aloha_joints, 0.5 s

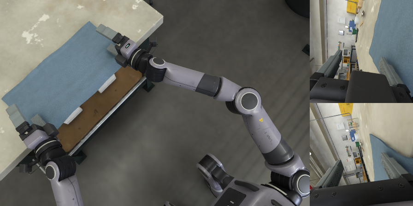R joints 105 17 -100 46 -134 26 149, 798 -186 909, 99 10 -14, -14 -1 -99, 94. L joints 105 15 -99 45 -136 28 151, 796 162 912, 99 -10 -13, -13 1 -99, 94. Torso joints 51. Camera 428 -18 1521, 16 -18 -97, -74 -67 0
[1.829, 0.260, -1.731, 0.788, -2.377, 0.481, 2.628, 1.00, 1.833, 0.304, -1.753, 0.795, -2.338, 0.450, 2.600, 1.00, 0.051]

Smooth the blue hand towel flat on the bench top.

[1.825, 0.265, -1.771, 0.799, -2.401, 0.464, 2.684, 1.00, 1.813, 0.312, -1.750, 0.809, -2.380, 0.445, 2.635, 1.00, 0.051]
